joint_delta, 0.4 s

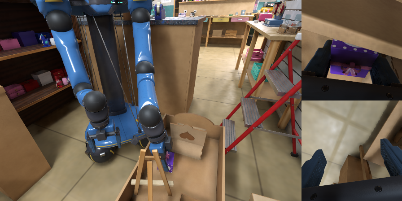R joints -11 23 91 0 -114 21, 552 -125 561, 0 0 -100, 17 98 0, 94. L joints -17 47 42 -15 -84 73, 694 84 530, 16 22 -96, -82 58 0, 62. Torso joints 347. Camera 1034 -100 1046, -80 30 -52, 37 93 -3

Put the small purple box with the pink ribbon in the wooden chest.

L490504541492467479494
